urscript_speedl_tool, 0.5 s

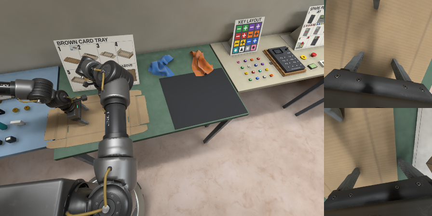R -297 808 503, 2 100 -3, -23 3 97, 110. L -401 809 383, 25 97 6, 23 0 -97, 80. Base. Camera 1606, 4 88 48, 100 -4 0

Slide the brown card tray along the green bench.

speedl(in_tool([-0.001, 0.010, -0.001, -0.01, 0.00, 0.02]), a=5) # right
rq_move(30) # right
speedl(in_tool([-0.001, 0.000, 0.004, 0.00, 0.00, 0.00]), a=5) # left
rq_move(70) # left
set_base([0.000, 0.000, 0.000])
